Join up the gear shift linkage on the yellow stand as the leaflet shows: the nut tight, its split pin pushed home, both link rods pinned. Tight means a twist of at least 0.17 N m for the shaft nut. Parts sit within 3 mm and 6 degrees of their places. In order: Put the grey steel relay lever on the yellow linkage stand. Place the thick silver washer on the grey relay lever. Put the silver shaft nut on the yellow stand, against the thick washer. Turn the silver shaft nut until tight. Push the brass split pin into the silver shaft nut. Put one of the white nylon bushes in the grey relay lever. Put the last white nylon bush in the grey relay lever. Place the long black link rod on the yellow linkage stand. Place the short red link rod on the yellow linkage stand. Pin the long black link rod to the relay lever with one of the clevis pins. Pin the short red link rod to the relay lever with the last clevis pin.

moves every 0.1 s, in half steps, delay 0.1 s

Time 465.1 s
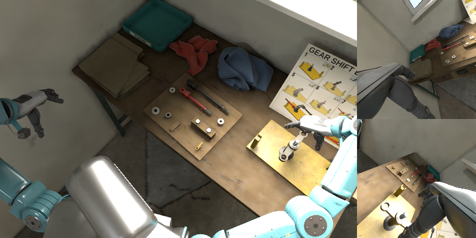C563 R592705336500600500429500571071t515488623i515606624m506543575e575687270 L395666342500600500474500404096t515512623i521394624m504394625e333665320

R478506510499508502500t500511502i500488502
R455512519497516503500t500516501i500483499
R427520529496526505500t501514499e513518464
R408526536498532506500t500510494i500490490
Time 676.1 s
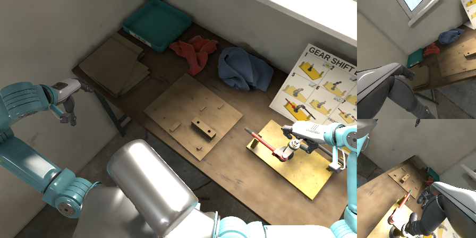C563 R582697327501600501430500572017t517524606i517569608m507543574e601689254 L417666351500600500474500403096t515512623i521394624m504394625e354664327

hold
hold
hold
hold
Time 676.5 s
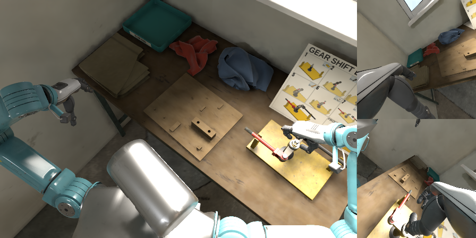C563 R582697327501600501430500572017t517524606i517569608m507543574e601689254 L417666351500600500474500403096t515512623i521394624m504394625e354664327

done
